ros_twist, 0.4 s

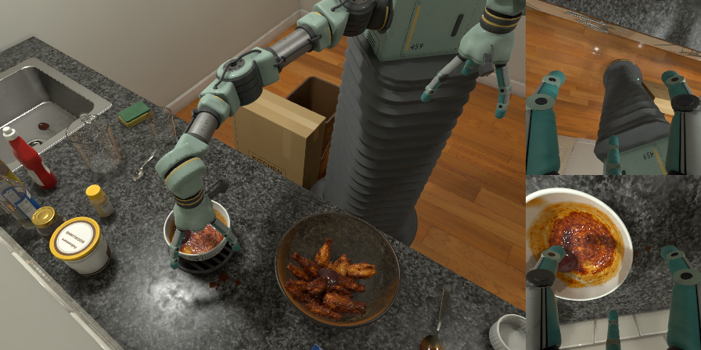R 498 -667 106, 11 1 -99, 98 17 11, 142, tips 0 -82 146, 71 41 146, -71 41 146. L 378 -70 371, 0 0 -100, 0 -100 0, 142, tips 0 82 147, 71 -41 147, -71 -41 147. Camera 954 -560 885, -63 6 -77, 13 99 -3

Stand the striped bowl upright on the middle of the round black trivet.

right_twist: {linear: {x: -0.080, y: 0.062, z: 0.120}, angular: {x: 0.00, y: 0.00, z: 0.00}}
right_gripper: {position: 0.142}
right_thumb: {thumb_x: 0.000, thumb_y: 0.000, thumb_z: 0.000}
right_index: {index_x: 0.000, index_y: 0.000, index_z: 0.000}
right_middle: {middle_x: 0.000, middle_y: 0.000, middle_z: 0.000}
left_twist: {linear: {x: 0.000, y: 0.000, z: 0.000}, angular: {x: 0.00, y: 0.00, z: 0.00}}
left_gripper: {position: 0.142}
left_thumb: {thumb_x: 0.000, thumb_y: 0.000, thumb_z: 0.000}
left_index: {index_x: 0.000, index_y: 0.000, index_z: 0.000}
left_middle: {middle_x: 0.000, middle_y: 0.000, middle_z: 0.000}
